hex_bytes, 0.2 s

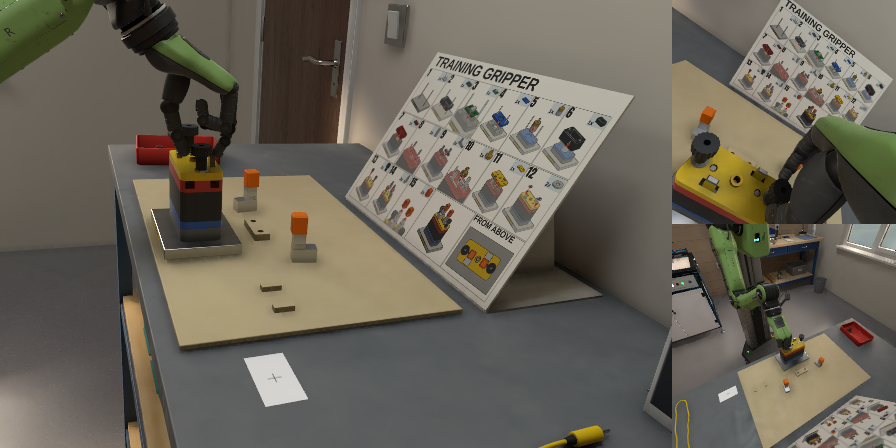R -150 191 729, 0 100 0, 94 0 33, 16, tips 16 24 124, 16 66 125, 6 45 69, -11 42 61. Base. Camera 340, 3 36 93, 100 -9 0

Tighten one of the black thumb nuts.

800800800800800800DD67718358008887C87FF800800800800800800800800800
